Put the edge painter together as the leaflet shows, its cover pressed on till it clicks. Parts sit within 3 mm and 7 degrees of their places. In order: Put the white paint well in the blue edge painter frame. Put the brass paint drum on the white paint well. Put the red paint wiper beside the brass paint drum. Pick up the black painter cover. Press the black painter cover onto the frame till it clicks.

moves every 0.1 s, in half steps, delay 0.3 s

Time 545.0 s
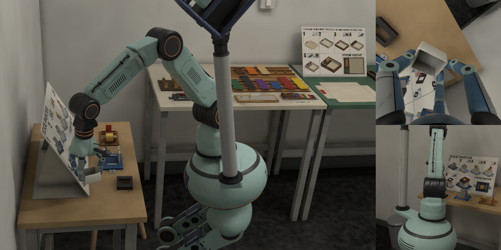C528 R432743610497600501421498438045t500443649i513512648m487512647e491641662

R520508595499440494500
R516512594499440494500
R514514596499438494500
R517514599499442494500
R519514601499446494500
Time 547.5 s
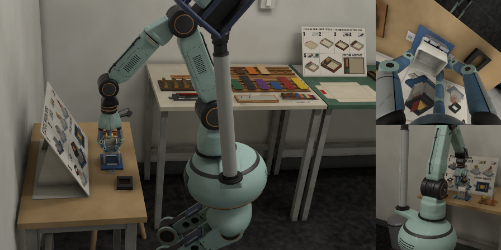C528 R444753668502600498519498402045t500443649i513512647m487512647e503630685

R503514503
R503508503500500502500
R502502500
hold
hold
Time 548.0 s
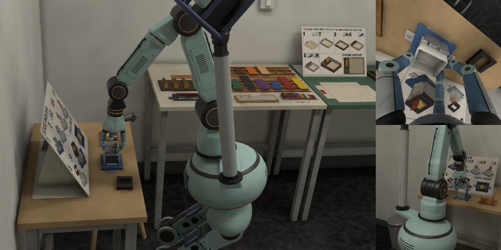C528 R445756668493600496520498402045t500443649i513512647m487512647e506629686

R500514498506500501500
R502530499512500503500
R502534499516500504500
R501532496516500504500
R500524498510502502500
R500516500
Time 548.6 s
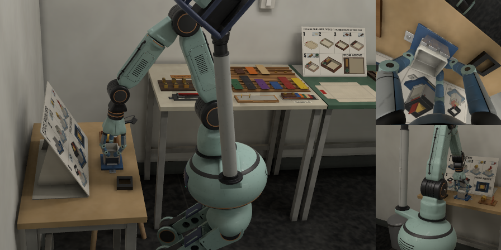C528 R445759668491600501520502402045t500443649i513512647m487512647e504630684

R501508496
R504502493
R503500497494500499500
R501500502486500497500
R501502506484500496500
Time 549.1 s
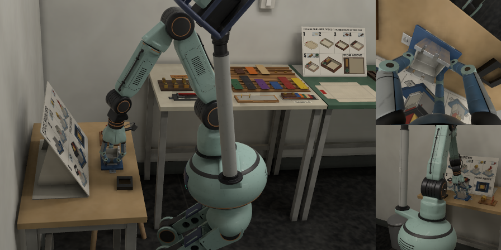C528 R445765667490599508519510402045t500443649i513512647m487512647e499632681

R499502506486500497500
R499502504490500500500
R500500502
hold
hold
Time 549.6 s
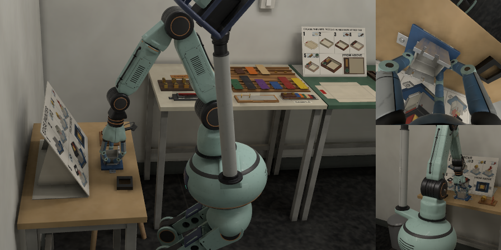C528 R445765668492600497520499402045t500442649i513511647m487511647e499632684

Rt500486497i505503500m496502499
Ri504502499
Rt500486497
Rt500489497i503502500m494503500
Rt500495500i501501501m497502501
Ri500500501m499500501
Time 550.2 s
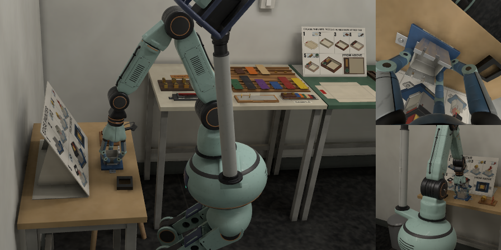C528 R445765668492600496520498402054t500434648i515512647m485512646e499632684

Rt500503501i501498500m500498500
Rt500506501m500498500
Rt500507500i502498499
Rt500504500i502499499m499499500
Ri503498500
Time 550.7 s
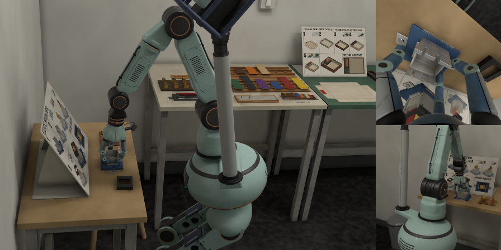C528 R445765668492600496520498402064t500425646i517513647m481514647e499632684

Ri504498500
R500496500i504498500
R502482500i503498500
R503464503i500498501
R502450500i497499501
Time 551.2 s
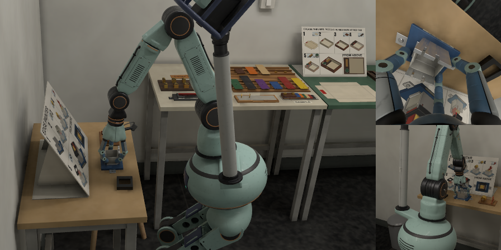C528 R445765668492600496520498402061t500431647i521511647m481512647e499632684

R501446504500500498500i494499500
R496454526i493500499
R491466553501500496500t500501500i497501499
R487486577501500494500i501501500
R482504590503500495500t500501500i503500500
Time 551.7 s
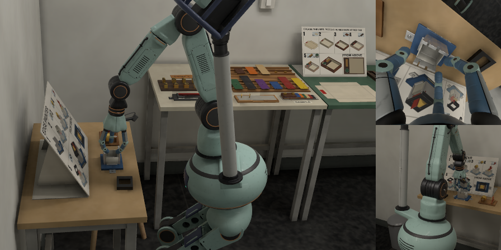C528 R445752670492600496520498402059t500431647i517511647m480512647e510628687

R483512597503500495500i503500500
R485512597503500495500
R485510589505500495500
R483506580505502495500i501500500
R485504562
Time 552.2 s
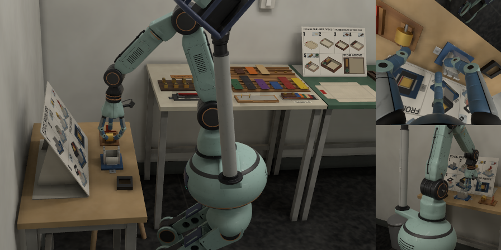C528 R442752692497600497520498402059t500432647i519511647m480512647e507629689

R490502543502500499500
R495502521
hold
R500500500
hold
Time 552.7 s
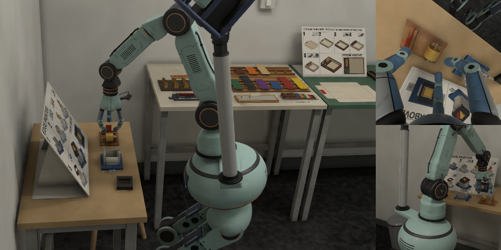C528 R438753709500600499519499402059t500432647i520511647m480512647e500632694

Rt500512500i495497500m504497500
Rt500515501
Rt500514501i495497500m505497500
Rt500509500i497498500m504498500
hold
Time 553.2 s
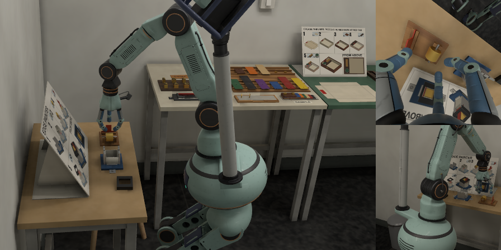C528 R438753709500600500519500402052t500439647i518510647m482511647e500632694

Rt500503499
hold
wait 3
R500512500
R499524498
R499534498
